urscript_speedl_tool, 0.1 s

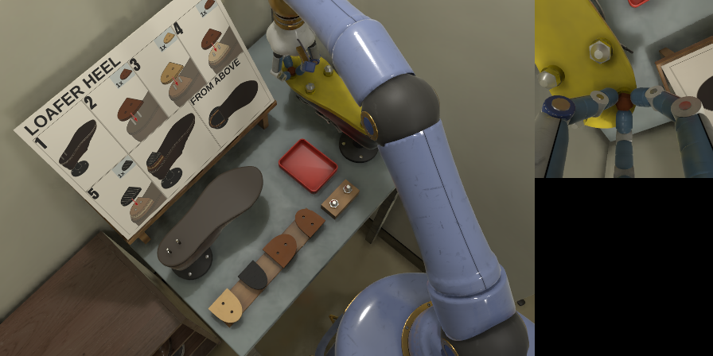R 5 851 613, 1 100 -2, -99 1 16, 15, tips 0 -15 146, 14 9 146, -13 8 146. Base. Camera 1008, -5 92 40, 100 5 0

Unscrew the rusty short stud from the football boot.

speedl(in_tool([0.000, -0.001, 0.004, -0.01, 0.00, 1.17]), a=5)
rq_move(254)
set_thumb([0.000, 0.015, 0.006])
set_index([0.000, 0.000, 0.000])
set_middle([0.000, 0.000, 0.000])
set_base([0.000, 0.000, 0.00])
